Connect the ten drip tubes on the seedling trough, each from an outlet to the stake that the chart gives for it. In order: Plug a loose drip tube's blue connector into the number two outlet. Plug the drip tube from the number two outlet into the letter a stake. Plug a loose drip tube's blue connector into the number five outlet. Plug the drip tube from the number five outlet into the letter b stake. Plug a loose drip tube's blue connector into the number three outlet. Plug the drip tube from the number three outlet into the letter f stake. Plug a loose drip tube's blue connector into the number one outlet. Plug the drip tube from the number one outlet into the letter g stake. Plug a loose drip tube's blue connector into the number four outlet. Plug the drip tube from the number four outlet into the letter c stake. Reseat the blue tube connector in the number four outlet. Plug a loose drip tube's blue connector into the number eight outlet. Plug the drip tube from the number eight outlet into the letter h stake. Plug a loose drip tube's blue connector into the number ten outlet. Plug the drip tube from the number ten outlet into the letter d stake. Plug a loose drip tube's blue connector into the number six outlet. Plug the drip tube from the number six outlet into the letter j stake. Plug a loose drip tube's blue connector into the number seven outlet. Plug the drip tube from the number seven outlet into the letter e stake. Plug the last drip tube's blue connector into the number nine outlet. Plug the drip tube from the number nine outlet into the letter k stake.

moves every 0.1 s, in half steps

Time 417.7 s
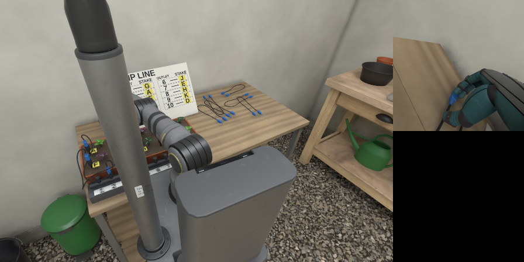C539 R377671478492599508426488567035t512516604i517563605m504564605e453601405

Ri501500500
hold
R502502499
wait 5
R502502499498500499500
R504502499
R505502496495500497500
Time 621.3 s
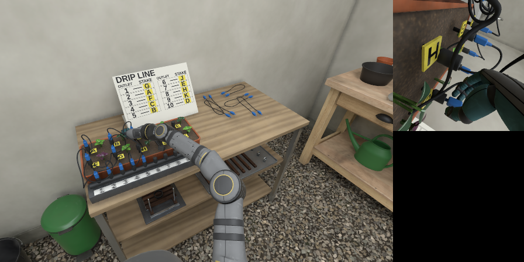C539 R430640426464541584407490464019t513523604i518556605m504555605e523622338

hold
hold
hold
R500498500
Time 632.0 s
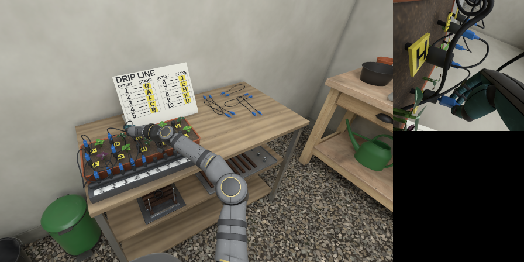C539 R430638426457538582410472466003t505531603i518547606m503547605e526628340

Rt508501501
R499512502
R499514502t508501501i500498499m500499500
R499516502i500499499
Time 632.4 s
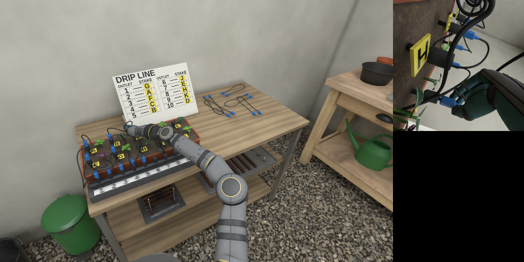C539 R431638426457538582410472466004t504531603i518548606m503547606e526628340

R499520502t508501501m501500500
R499520502t509501501i499499499
R498518501t508503500i499497499m501498499
R501516502t507503499i499496498m500496498
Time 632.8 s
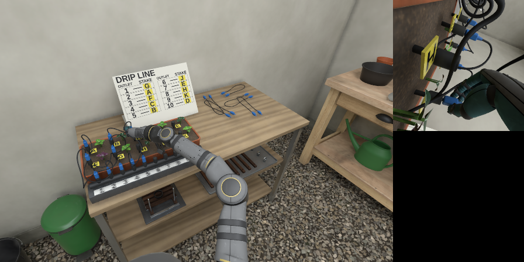C539 R430639426457538582410472466008t511529605i518550606m503550606e527629340

Rt507504499
Rt506505499i500495498m501495498
Rt505506499i500494498m501495498
R498510501498500499500t501507498i500495498m501496498
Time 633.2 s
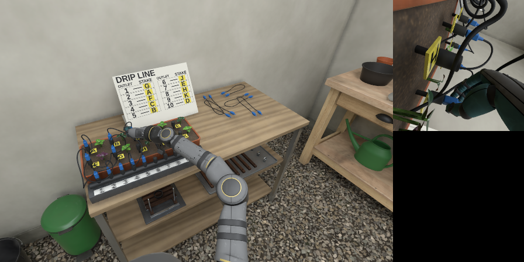C539 R431640426457538582410472466009t513528605i518550606m503550606e527629340

Rt500512496i499492497m501495498
Rt501516494i499490496m501494497
Rt502516494i499489496
R498512501t503523490i499485494m501491496
R498514501t503525489i499483493m501490496
R498516501
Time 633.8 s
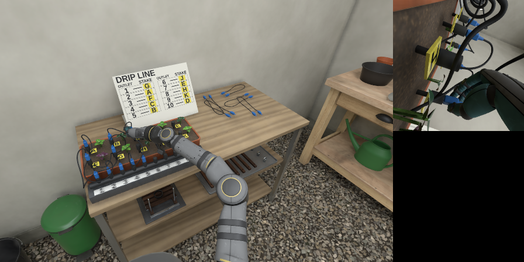C539 R431640426457538582410472466006t512531604i520549605m503550605e527629340

R498518501
hold
hold
hold
R498506501
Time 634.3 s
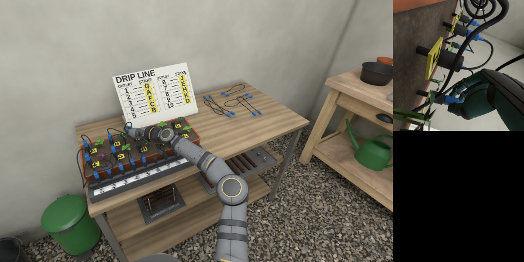C539 R431640426457538582410471466006t511531604i521548605m503550605e527630340

R498494499
R498490499
R498490499
hold
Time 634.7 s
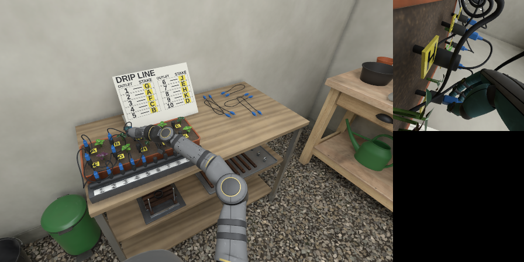C539 R430639426457539582410472466006t513530605i521548605m504549605e527629340

hold
hold
hold
hold
R499498498t502523490i496486494
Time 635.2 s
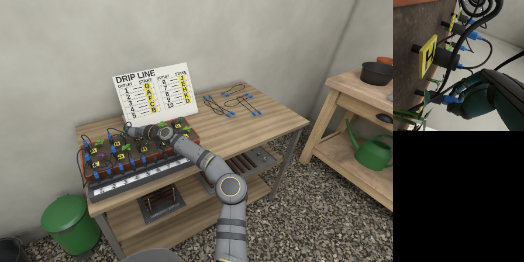C539 R430639426457539581410472466006t513530605i521548605m504549605e526628340

R499502498t501514495i496492497m500496498
Rt500498499i497503499m500505499
Rt500492500i498509500m500508500
Rt500491500i499509500m500509500
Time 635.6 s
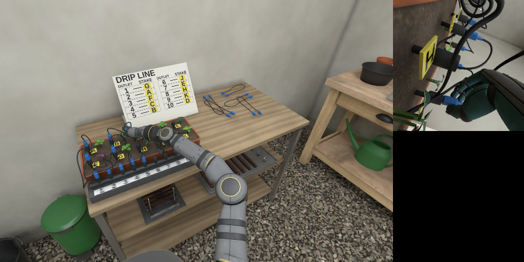C539 R430639426457539582410472466016t513525605i519553605m504554605e526628340

Rt500492500i498508501
Rt500497500i499503500m500502500
Ri499500500
Rt500501500i500499500
Rt500501500
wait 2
R505492494
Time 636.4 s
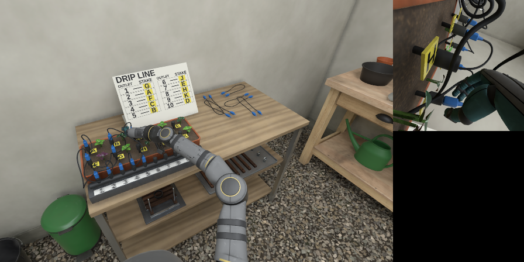C539 R430640426457539582410472466023t513521605i518557605m504558605e526629340

R511480486
R515464473503500495500m500499501
R520450463507498490500
R522442454513496482500
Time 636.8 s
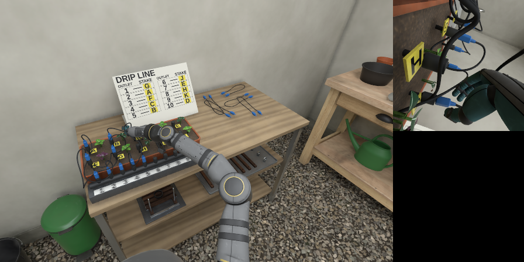C539 R432636423458539582410474466023t513521605i518557605m504557606e529625338

R525436449519494474500
R525434445523494470500
R530436439525494470500t500501500m500500499
R534442432520494477500
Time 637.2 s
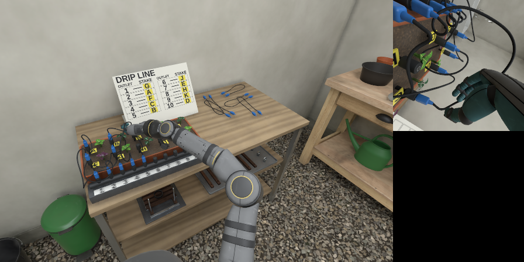C539 R435627417460536584408488462023t513521605i518557605m504557606e533613331

R541448426516494485500i500499500
R544454423512492492500
R547458419510492497500t500501500
R549460419509492502500m500499500
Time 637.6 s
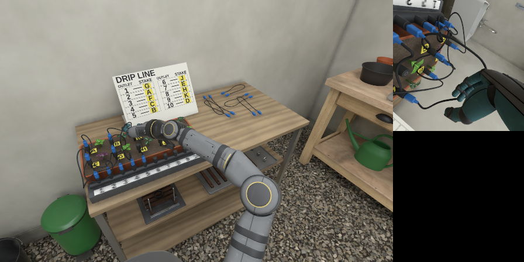C539 R442618404460531586409499458021t513522605i518556605m504556605e540606321

R549460419509494504500i500499500m499500500
R544462423509494504500m500499500
R539466428507494504500
R533472442505494503500
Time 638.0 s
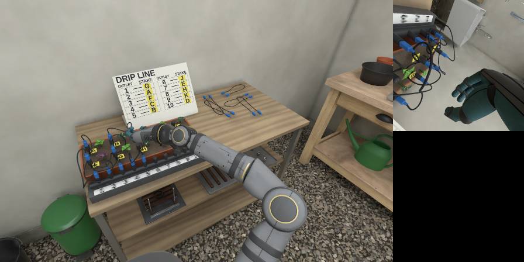C539 R449613392457526586411500455020t513523605i517555605m503556605e550605312

R527478457505496503500
R517484474
R509492487
R503496495
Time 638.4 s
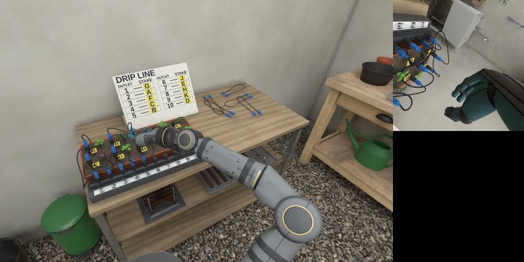C539 R452610386455524586411500454020t513523605i517555605m504555605e554605308

hold
hold
hold
hold
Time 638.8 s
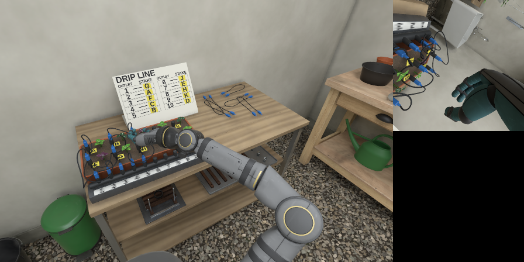C539 R452610386455524586411500454020t513523605i517555605m504555605e555605308

R502510493501498502500
R503520482501496504500t500501500
R507540467504494507500
R511554453507492510500i500499500
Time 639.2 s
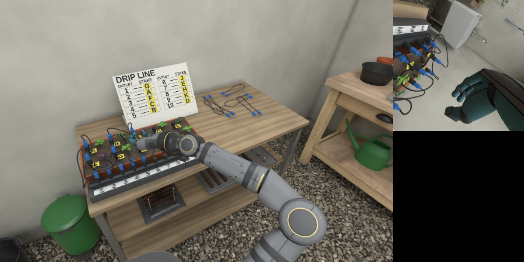C539 R452613383453522585412499452019t513523605i517555605m504555605e557607308

R512568442510492512500m500499500
R514576435512490513500
R509586437510490514500
R505596444510492512500
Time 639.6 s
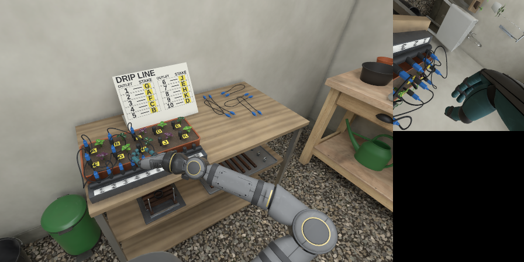C539 R454624374448514584415496448018t513524605i517554605m504555605e566618307

R494602458507494508500
R488608474
R482608487
R476606497
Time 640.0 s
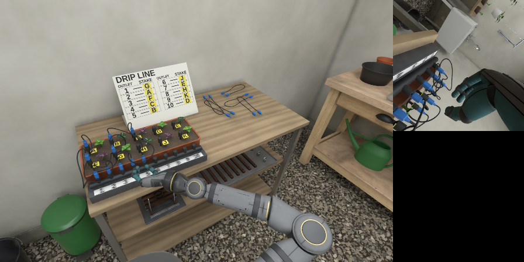C539 R453640370446510584416495446018t513524605i517554605m504554605e570631310

R467594516
R459578537
R452552558
R451530568
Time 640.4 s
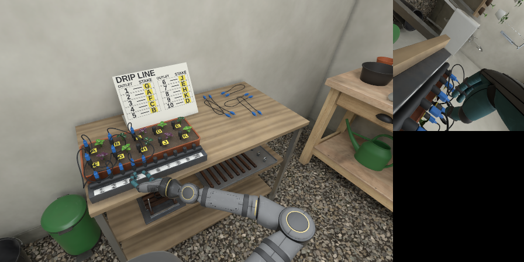C539 R447651375446510583416495446018t513524605i517554605m504554605e567639318

R456514563
R465506552
R477502534
hold
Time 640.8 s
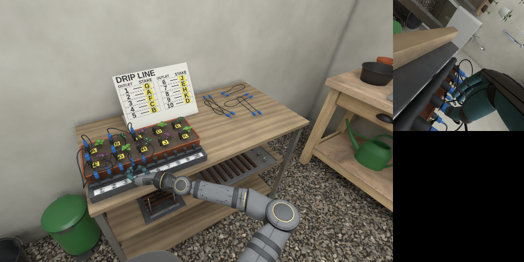C539 R441653383446510583416495446018t513524605i517554605m504554605e560641326

hold
hold
hold
R499498504
R498498507
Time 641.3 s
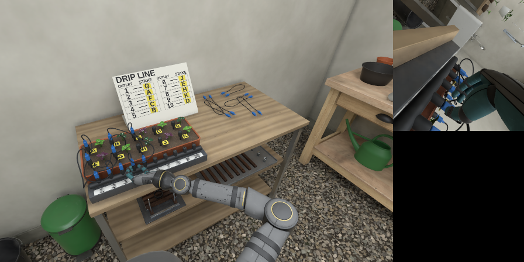C539 R441653383446510584416495446018t513524605i517554605m504554605e560641326

R493496512
R490496515
R489494518
R487494520
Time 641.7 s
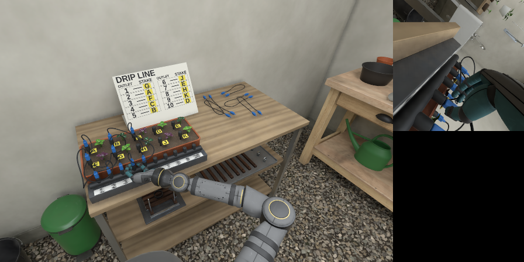C539 R440652386446510583416495446018t513524605i517554605m504554605e558641328

R487494520
R489496518
R490496515
R493496512
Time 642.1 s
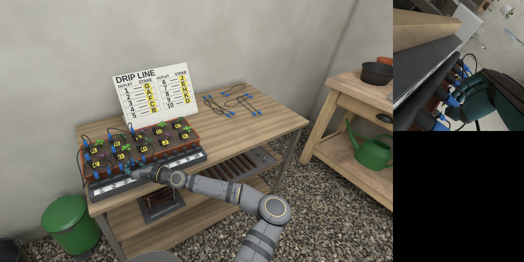C539 R438651388446510583416495446018t513524605i517554605m504554605e556641329

hold
hold
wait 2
R498500499
hold
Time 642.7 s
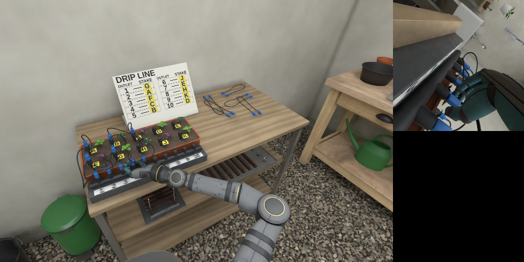C539 R437651389446510584416495446018t513524605i517554605m504554605e555641330

hold
R499500498
Rt500503500i500497500m500498500
Rt500505500i500495500m500496500
Rt500505500i500494500m500496500
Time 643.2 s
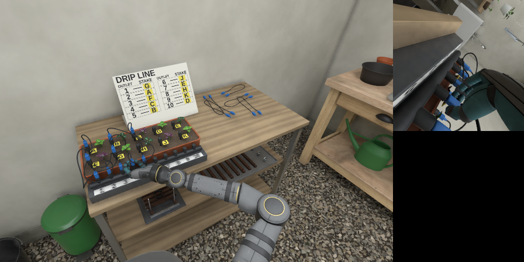C539 R437651389446510584416495446014t513526605i517552606m504553605e555641330

Rt500505500i500494500m500495500
Rt500500499i500497500m500495500
Rt500500499i500499499m500495500
Rt500507498i500495498m500498499
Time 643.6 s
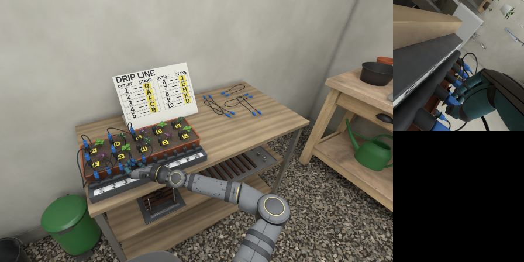C539 R437651388446510583416495446011t513526605i518549606m503549606e555641330

Rt501514497i500491497m500497498
Rt501519494i499488496m500496497
Rt502519493i499487495m500495497
hold
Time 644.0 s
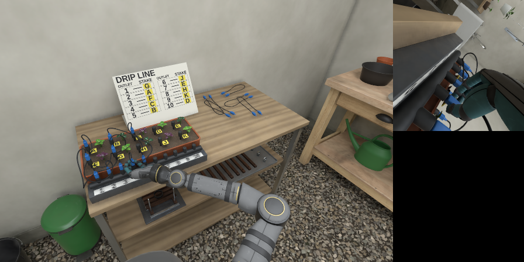C539 R437651389446510584416495446008t513528605i518548606m503549605e555641330

hold
hold
hold
Rt503525489i499483492m501492496
Rt503530486i498480490m501491495
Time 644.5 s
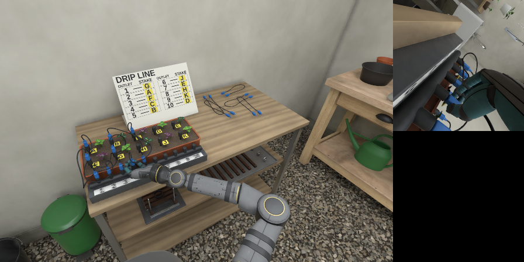C539 R437651389446510584416495446008t513528604i518548606m503549605e555641330

hold
R500502500m500491496
R500506500t504530486
hold
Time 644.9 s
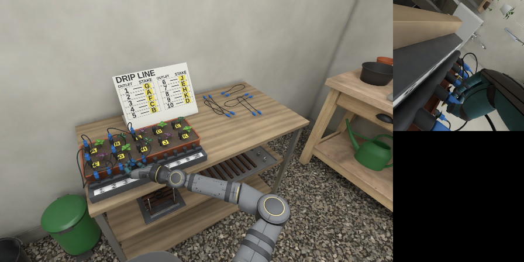C539 R437651389446510584416495446007t512529605i519548606m504549605e555641330

R501508502
R501510502
R501512502
hold
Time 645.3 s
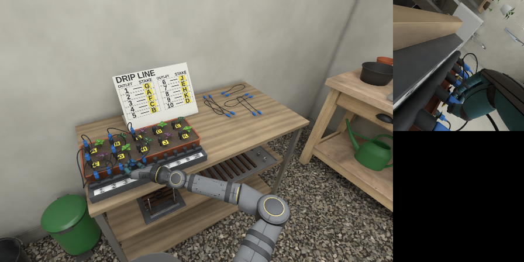C539 R437652388446510584416495446007t511529604i519548606m503550605e555642330

R500512500
R500512500
R500514500498498499500
R500514500
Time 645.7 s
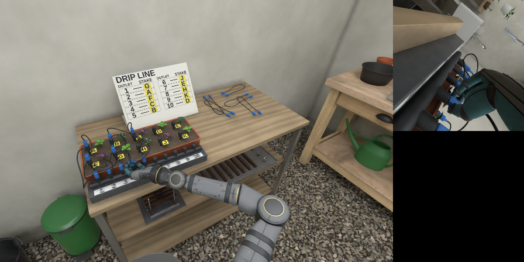C539 R437652388446510584416495446007t510529604i519548606m503550605e555642330

R501514502
hold
hold
hold
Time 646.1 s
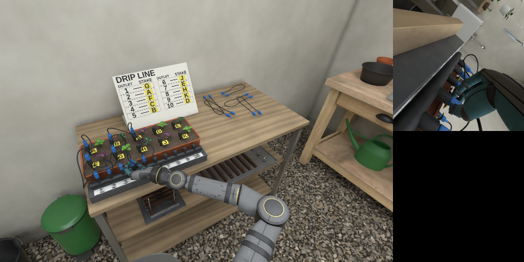C539 R437653388445510583416494446007t508529604i519548606m503550605e555643330

hold
R500510500
hold
R500508500
R500498500
R500490500
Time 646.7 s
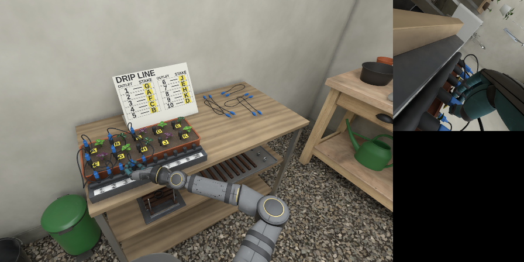C539 R437653388445510583416494446007t508529604i519548606m503550605e555643330

R500490500
R501490502
hold
hold
